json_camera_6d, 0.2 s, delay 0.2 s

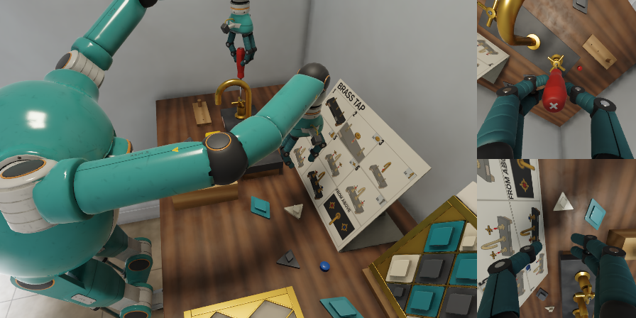R 171 -1 827, 2 76 65, -97 16 -16, 44, tips 0 -31 146, 12 30 147, -12 30 147. L 7 -336 1015, 2 76 65, -74 -43 52, 19, tips 0 18 145, 12 -19 146, -12 -17 146. Base. Camera 692, -2 -76 -65
{"right": {"position": [0.171, -0.001, 0.827], "rotation": [0.225, 0.632, -0.741, -0.974, 0.161, -0.158], "gripper": 0.044, "thumb": [0.000, -0.031, 0.146], "index": [0.012, 0.030, 0.147], "middle": [-0.012, 0.030, 0.147]}, "left": {"position": [0.007, -0.336, 1.015], "rotation": [-0.670, 0.490, -0.558, -0.742, -0.426, 0.518], "gripper": 0.019, "thumb": [0.000, 0.018, 0.145], "index": [0.012, -0.019, 0.146], "middle": [-0.012, -0.017, 0.146]}, "base": [0.000, 0.000, 0.000]}

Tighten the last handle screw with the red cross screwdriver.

{"right": {"position": [0.170, 0.000, 0.828], "rotation": [0.225, 0.632, -0.741, -0.974, 0.161, -0.158], "gripper": 0.044, "thumb": [0.000, -0.031, 0.146], "index": [0.012, 0.030, 0.147], "middle": [-0.012, 0.030, 0.147]}, "left": {"position": [0.007, -0.330, 1.019], "rotation": [-0.670, 0.489, -0.558, -0.742, -0.426, 0.518], "gripper": 0.004, "thumb": [0.000, 0.009, 0.142], "index": [0.012, -0.009, 0.143], "middle": [-0.012, -0.013, 0.145]}, "base": [0.000, 0.000, 0.001]}
